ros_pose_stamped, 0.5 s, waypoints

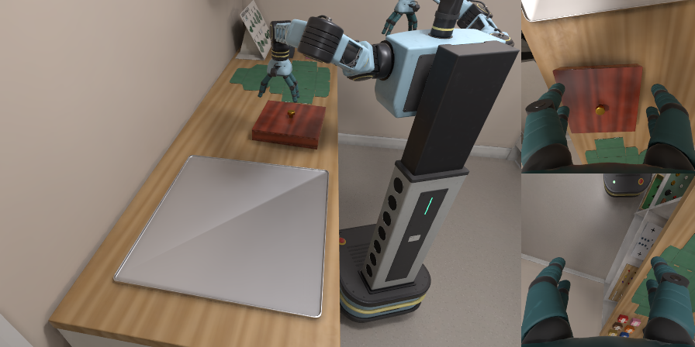R 540 -179 1161, 0 0 -100, 0 100 0, 112, tips 19 -66 131, 19 66 131, -19 66 131, -19 -66 131. L 227 459 1061, 0 0 -100, 50 87 0, 112, tips 19 66 131, 19 -66 131, -19 -66 131, -19 66 131. Base. Camera -859 748 1589, 76 -15 -63, -20 -98 0
right_pose: {position: {x: 0.5400, y: -0.1793, z: 1.1608}, orientation: {x: 0.000, y: -1.000, z: 0.001, w: 0.000}}
right_gripper: {position: 0.1117}
right_thumb: {thumb_x: 0.0186, thumb_y: -0.0659, thumb_z: 0.1312}
right_index: {index_x: 0.0186, index_y: 0.0657, index_z: 0.1312}
right_middle: {middle_x: -0.0186, middle_y: 0.0657, middle_z: 0.1312}
right_ring: {ring_x: -0.0186, ring_y: -0.0657, ring_z: 0.1312}
left_pose: {position: {x: 0.2275, y: 0.4593, z: 1.0610}, orientation: {x: -0.257, y: -0.966, z: -0.002, w: 0.001}}
left_gripper: {position: 0.1117}
left_thumb: {thumb_x: 0.0185, thumb_y: 0.0661, thumb_z: 0.1308}
left_index: {index_x: 0.0186, index_y: -0.0662, index_z: 0.1308}
left_middle: {middle_x: -0.0186, middle_y: -0.0664, middle_z: 0.1309}
left_ring: {ring_x: -0.0186, ring_y: 0.0662, ring_z: 0.1310}
base: {forward: 0.0000, left: 0.0000, turn_left: 0.000}

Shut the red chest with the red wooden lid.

finished: true
